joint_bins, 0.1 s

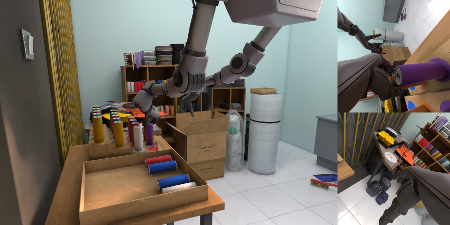R joints 27 -14 48 -22 -40 15, 624 -129 130, 0 0 -100, 100 0 0, 96, tips 15 -12 123, 26 105 124, 5 106 125, -16 106 122, -40 102 103. L joints 15 -1 69 45 -48 -121, 592 163 116, 70 7 -71, -8 100 2, 31, tips 15 -24 124, 22 -68 125, 5 -71 126, -12 -43 56, -28 -40 51. Torso joints 678. Base. Camera -457 696 420, 82 -53 -20, -54 -84 -2

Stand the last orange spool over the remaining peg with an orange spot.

128 128 128 128 128 128 255 128 128 128 128 128 128 128 128 128 128 128 128 128 128 128 128 128 128 128 128 128 41 127 132 129 129 126 128 128 126 129 128 128 128 128 128 128 128 128 128 128
